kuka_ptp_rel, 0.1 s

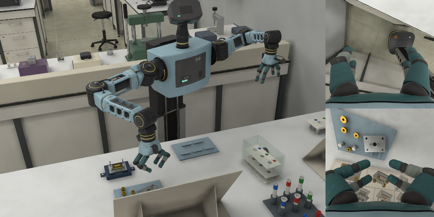R joints 58 88 -57 101 -94 82 106, 444 -470 124, 15 -1 -99, 5 100 0, 33, tips 19 -25 110, 19 24 110, -19 24 109, -19 -24 109. L joints 97 110 -77 134 -78 106 -64, 279 402 211, 0 0 -100, 0 -100 0, 112, tips 19 66 131, 19 -66 131, -19 -66 131, -19 66 131. Torso joints 756. Base. Camera 1361 -1053 988, -72 50 -48, 59 81 -4

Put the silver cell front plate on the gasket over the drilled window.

R: PTP_REL {A1 -1.41, A2 1.51, A3 -1.54, A4 1.42, A5 -1.00, A6 -5.21, A7 0.88}
L: PTP_REL {A1 -0.03, A2 -0.10, A3 -0.03, A4 -0.07, A5 -0.03, A6 -0.02, A7 0.02}
